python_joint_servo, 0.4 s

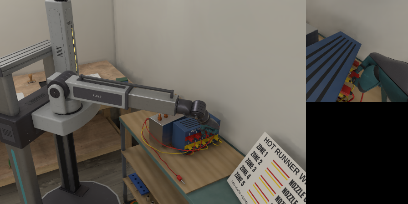R joints -9 88 210 30 -69 -47, 760 213 972, -14 5 -99, 61 79 -5, 0, tips 14 38 121, 16 63 122, 7 32 70, -8 29 64, -17 31 56. Torso joints 704. Base. Camera 1029 -1101 1884, -35 80 -48, 91 41 1
arm.servo_j([-0.154, 1.528, 0.210, 0.529, -1.196, -0.820])
arm.gripper.move(0.000)
arm.move_thumb(0.014, 0.038, 0.121)
arm.move_index(0.016, 0.063, 0.122)
arm.move_middle(0.007, 0.032, 0.070)
arm.move_ring(-0.008, 0.029, 0.064)
arm.move_little(-0.017, 0.031, 0.056)
torso.move(0.704)
base.move(0.000, 0.000, 0.000)

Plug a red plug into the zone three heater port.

arm.servo_j([-0.159, 1.527, 0.203, 0.529, -1.198, -0.818])
arm.move_thumb(0.021, 0.072, 0.102)
arm.move_index(0.025, 0.020, 0.099)
arm.move_ring(-0.008, 0.029, 0.062)
arm.move_little(-0.016, 0.031, 0.057)
